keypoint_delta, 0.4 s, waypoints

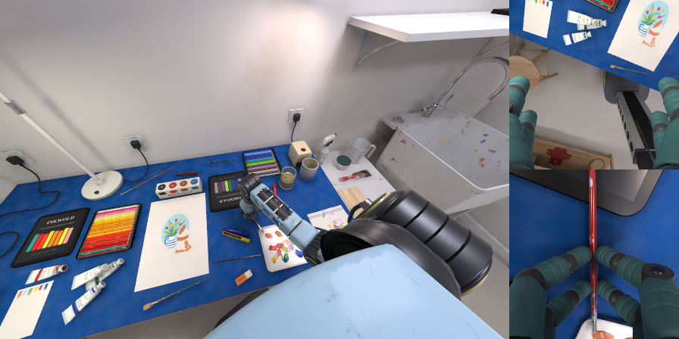R -15 708 354, 0 100 0, 84 0 55, 2, tips 19 -10 131, 19 9 131, -19 10 131, -19 -10 131. L -502 206 78, 0 100 0, 83 0 56, 112, tips 19 66 131, 19 -66 131, -19 -66 131, -19 66 131. Base. Head -34 49. Camera 730, 0 75 66, 100 0 0

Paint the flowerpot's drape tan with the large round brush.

R500501500492499496507499506t500496500i500504500m500505500r500496500 L500500500500500500500500500 B500500500
